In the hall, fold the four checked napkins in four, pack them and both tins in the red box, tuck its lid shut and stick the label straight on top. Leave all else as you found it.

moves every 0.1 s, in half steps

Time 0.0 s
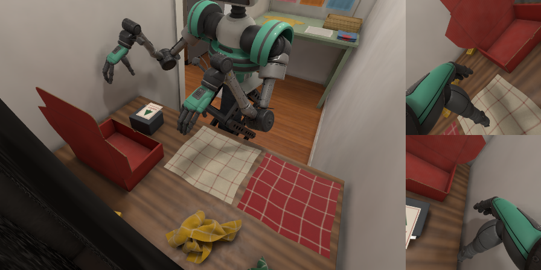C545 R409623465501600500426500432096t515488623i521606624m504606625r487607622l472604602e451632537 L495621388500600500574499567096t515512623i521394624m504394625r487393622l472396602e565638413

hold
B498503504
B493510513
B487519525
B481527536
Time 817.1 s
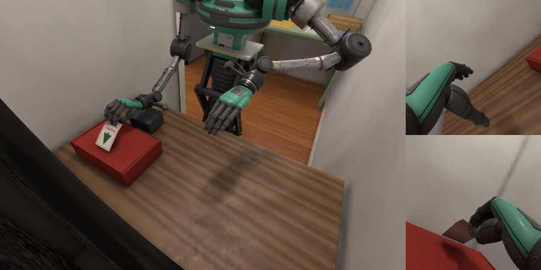C545 R420634395452546425469411465000t511542623i520551623m504552623r488570622l472572609e475608516 L515607366472590468559543568096t515512623i521394624m504394626r487393622l472396602e626567420

hold
hold
hold
hold
hold
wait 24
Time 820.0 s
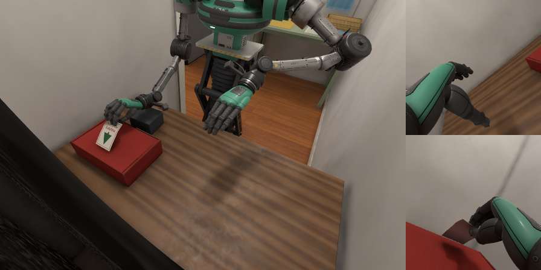C545 R420634395452546425469411465000t511542623i520551623m504552623r488570622l472572609e475608516 L515607366472590468559543568096t515512623i521394624m504394626r487393622l472396602e626567420

R502506499
R503512501
R503514501
R504516499
R504514502502500499500
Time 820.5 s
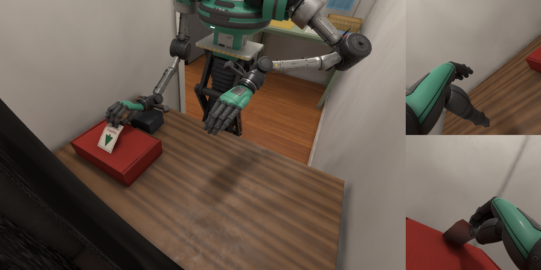C545 R421637395452546425469411465000t511542623i520551623m504552623r488570622l472572609e474608515 L515607366472590468559543568096t515512623i521394624m504394626r487393622l472396602e626567420

R503512505503500498500
R505512507505500497500
R505512507505500497500
R503512505505500497500
R503512505508500497500
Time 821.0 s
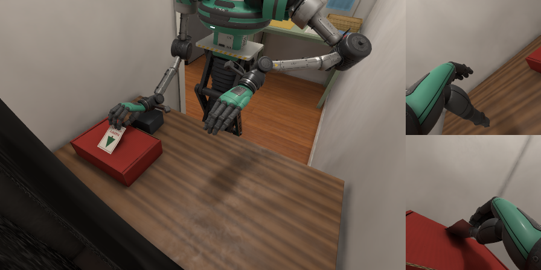C545 R422641397453550427467414462000t511542623i520551623m504552623r488570622l472572609e476608516 L515607366472590468559543568096t515512623i521394624m504394626r487393622l472396602e626567420

R503514505508500497500
R503514505507500495500
R503514508508500494500
R503514508508500494500
R501512504507500495500
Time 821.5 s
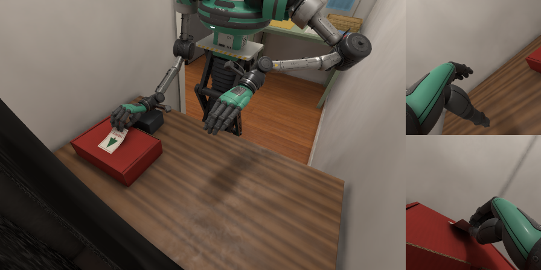C545 R423645399456557431463418455000t511542623i520551623m504552623r488570622l472572609e479609517 L515607366472590468559543568096t515512623i521394624m504394626r487393622l472396602e626567420

R500508500505500497500
R502508499505500497500
R500508500505500497500
hold
hold
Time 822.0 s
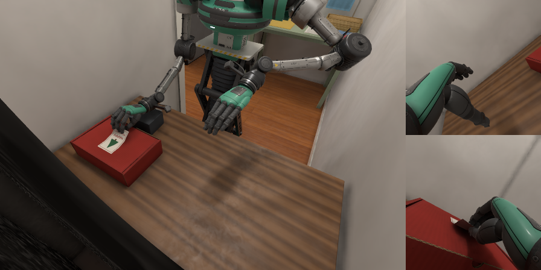C545 R423647399457561433461421453000t511542623i520551623m504552623r488570622l472572609e480609517 L515607366472590468559543568096t515512623i521394624m504394626r487393622l472396602e626567420

hold
hold
hold
hold
hold
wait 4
